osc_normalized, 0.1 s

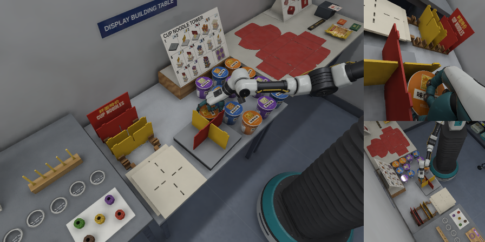R 569 -442 129, 0 0 -100, 100 -9 0, 43, tips 17 17 125, 19 32 77, 3 117 123, -10 40 66, -22 39 60. Base. Camera 858 198 975, -12 -59 -80, -98 21 0

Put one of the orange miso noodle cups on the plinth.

[0.001, 0.001, 0.005, 0.000, 0.000, 0.000, 0.42, 0.000, 0.000, 0.000, 0.000, 0.000, 0.000, 0.000, 0.000, 0.000, 0.000, 0.000, 0.000, 0.000, 0.000, 0.000, 0.000, 0.000, 0.000]
